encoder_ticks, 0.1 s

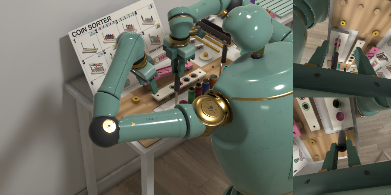R joints 128 -9 -78 89 -111 122 149, 370 118 215, 1 0 -100, -100 -1 -1, 19. L joints 131 75 -82 129 164 -113 9, 373 249 218, 0 -34 -94, 100 0 0, 55. Torso joints 183. Base. Camera -605 1068 1241, 59 -49 -64, -64 -77 0
3504,1946,1161,3059,787,3435,3746,19,3540,2902,1116,3518,3915,759,2148,55,183,0,0,2048

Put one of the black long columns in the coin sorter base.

3497,1944,1158,3064,783,3429,3753,17,3540,2902,1116,3518,3915,759,2148,55,183,0,0,2048
